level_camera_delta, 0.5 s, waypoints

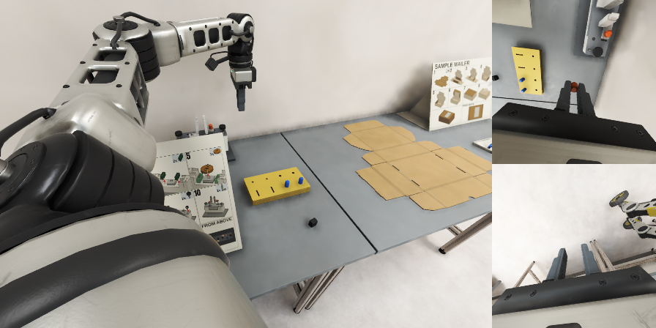R 590 271 -157, 0 100 0, -99 0 -16, 28. L -16 278 603, 0 100 0, -19 0 98, 13. Base. Head 52 41. Camera 503, 0 66 75, 100 0 0

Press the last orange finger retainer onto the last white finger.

R500500500500500500500 L501500500500500500487 B500500627 E499500
